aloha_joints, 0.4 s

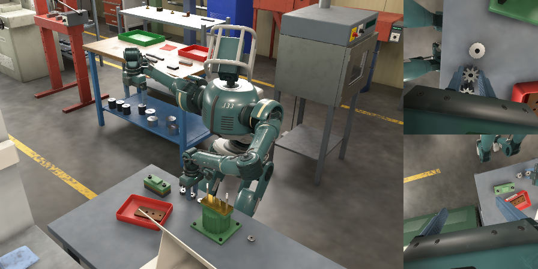R joints 149 71 -109 114 -57 115 -132, 308 -330 1165, 0 0 -100, 0 100 0, 110. L joints 85 22 -107 115 77 -75 5, 338 40 814, 0 1 -100, 100 1 0, 34. Torso joints 361. Base. Camera 1287 913 1867, -66 -57 -50, -65 76 0
[1.482, 0.386, -1.867, 1.999, 1.352, -1.314, 0.093, 0.31, 2.603, 1.241, -1.910, 1.996, -0.986, 2.013, -2.309, 1.00, 0.361, 0.000, 0.000, 0.000]

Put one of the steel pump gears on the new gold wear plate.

[1.519, 0.396, -1.831, 2.025, 1.400, -1.347, 0.094, 0.00, 2.604, 1.242, -1.910, 1.996, -0.986, 2.013, -2.309, 1.00, 0.361, 0.000, 0.000, 0.000]
